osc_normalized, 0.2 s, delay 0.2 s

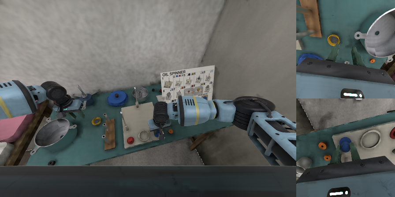R 401 -58 60, 0 0 -100, -25 97 0, 26. L 462 412 130, 0 0 -100, -12 99 0, 39. Base. Camera 146 0 634, 67 0 -74, 0 -100 0

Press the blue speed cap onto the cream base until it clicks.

[0.007, -0.004, -0.007, 0.000, 0.000, 0.000, 1.00, 0.000, 0.000, 0.000, 0.000, 0.000, 0.000, 0.29, 0.000, 0.000, 0.000]
